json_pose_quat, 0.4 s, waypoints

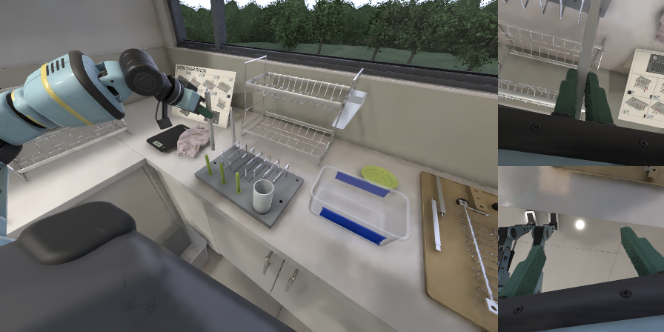R 354 -381 1107, 0 0 -100, 20 -98 0, 90. L 567 386 1109, 69 -16 -71, 19 98 -4, 11. Base. Head 26 43. Camera 171 37 1354, 65 33 -68, 45 -90 0
{"right": {"position": [0.354, -0.381, 1.107], "rotation": [0.002, -0.995, -0.102, 0.001], "gripper": 0.090}, "left": {"position": [0.567, 0.386, 1.109], "rotation": [0.379, 0.079, 0.920, -0.055], "gripper": 0.011}, "base": [0.000, 0.000, 0.000], "head": [0.462, 0.752]}

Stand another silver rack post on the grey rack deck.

{"left": {"position": [0.570, 0.408, 1.041], "rotation": [0.433, 0.089, 0.896, -0.044], "gripper": 0.000}}
